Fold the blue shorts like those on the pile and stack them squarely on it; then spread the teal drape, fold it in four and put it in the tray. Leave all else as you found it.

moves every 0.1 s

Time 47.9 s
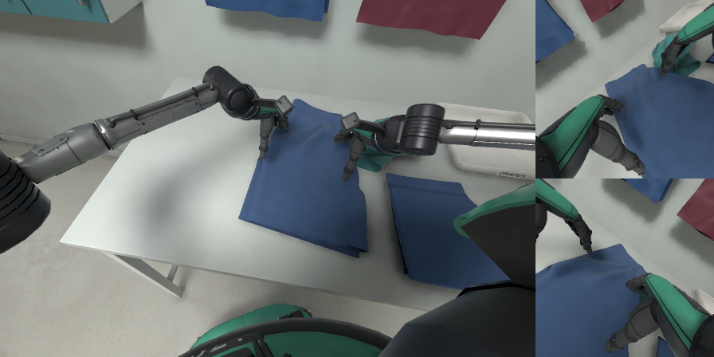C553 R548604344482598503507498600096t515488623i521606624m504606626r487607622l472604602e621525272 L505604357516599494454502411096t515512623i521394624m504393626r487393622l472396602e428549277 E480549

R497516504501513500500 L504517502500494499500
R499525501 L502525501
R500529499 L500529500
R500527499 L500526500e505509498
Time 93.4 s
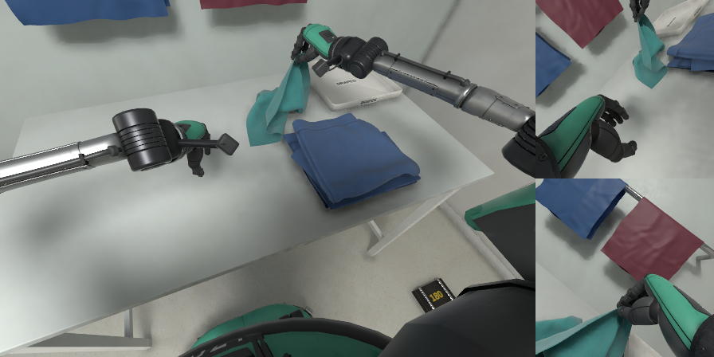C553 R521578412464577553457436564000t514542625i521551626m503551626r487547622l473549609e597548303 L467598334500600510500510400042t515482624i521425626m504425626r488424622l473422609e395545258 E480549

L526508536498493500500e537504532
L526509536498493500500e539505529
L525510537498493500500
L524510537498493500500
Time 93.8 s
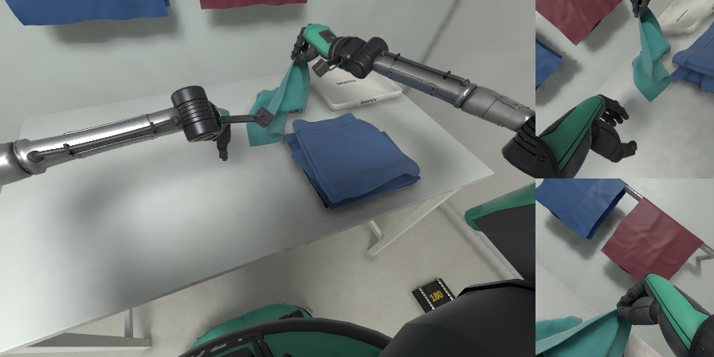C553 R521578412464577553457436564000t514542625i521551626m503551626r487547622l473549609e597548303 L475601347499600507509507401042t515482624i521424626m504425626r488424622l473422609e411546270 E480549

L524510539498494500500
L525511542499496499500
L526512545499496499500
L524514543500496500500
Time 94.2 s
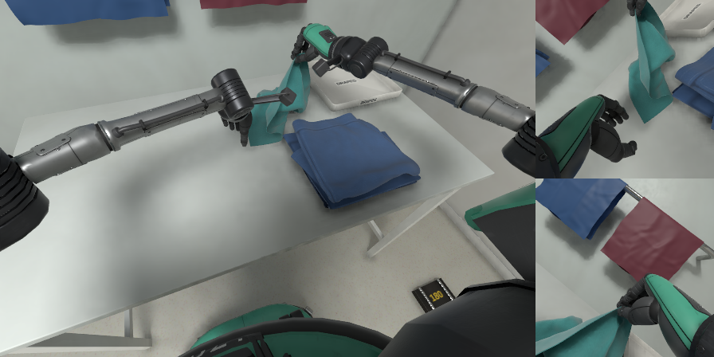C553 R521578412464577553457436564000t514542625i521551626m503551626r487547622l473549609e597548303 L486606366500600502517502401042t515482624i521424626m504425626r488424622l473422609e432548278 E480549

L521516537500497500500
L513520523500498500500
L505522511501498500500
L500522504
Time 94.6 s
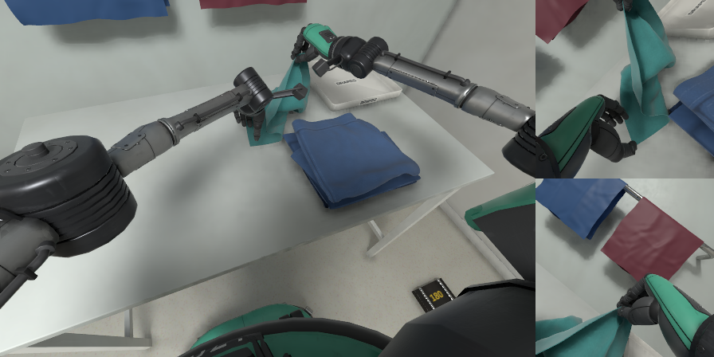C553 R521578412464577553457436564000t514542625i521551626m503551626r487547622l473549609e597548303 L492613376500600501520501402042t515482624i521424626m504425626r488424622l473422609e452550280 E480549

L499520502501499500500
L500513500
hold
hold
